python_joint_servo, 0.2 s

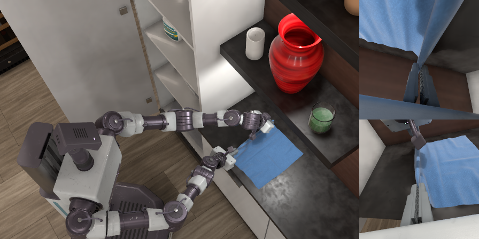R joints 74 -14 -101 60 -18 -22 -89, 588 332 54, 47 69 -55, 83 -56 0, 3. L joints 51 28 -15 54 -13 -73 -122, 730 503 51, 42 46 -78, -74 67 0, 6. Torso joints 509. Camera 685 -598 2037, -17 46 -87, 98 19 -9
right.servo_j([1.283, -0.248, -1.764, 1.051, -0.314, -0.377, -1.548])
right.gripper.move(0.003)
left.servo_j([0.886, 0.491, -0.270, 0.942, -0.236, -1.269, -2.133])
left.gripper.move(0.006)
torso.move(0.509)

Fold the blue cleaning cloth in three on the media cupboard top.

right.servo_j([1.295, -0.232, -1.754, 1.053, -0.324, -0.374, -1.540])
right.gripper.move(0.005)
left.servo_j([0.888, 0.492, -0.303, 0.953, -0.231, -1.233, -2.136])
left.gripper.move(0.004)
